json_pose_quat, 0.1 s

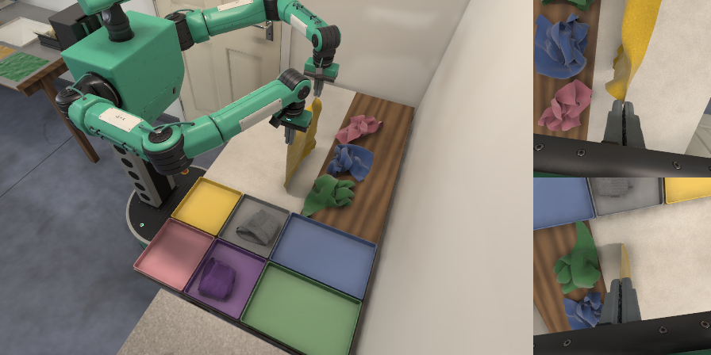R 660 -14 290, 0 0 -100, -100 0 0, 2. L 661 255 291, 0 0 -100, -100 0 0, 2. Base. Camera 894 -695 1013, -26 56 -79, 91 42 0
{"right": {"position": [0.660, -0.014, 0.290], "rotation": [0.000, 0.708, -0.707, -0.001], "gripper": 0.002}, "left": {"position": [0.661, 0.255, 0.291], "rotation": [0.002, 0.706, -0.708, -0.002], "gripper": 0.002}, "base": [0.000, 0.000, 0.000]}

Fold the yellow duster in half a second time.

{"right": {"position": [0.662, -0.015, 0.291], "rotation": [0.000, 0.707, -0.707, 0.000], "gripper": 0.000}, "left": {"position": [0.663, 0.255, 0.292], "rotation": [0.001, 0.707, -0.708, -0.002], "gripper": 0.003}}
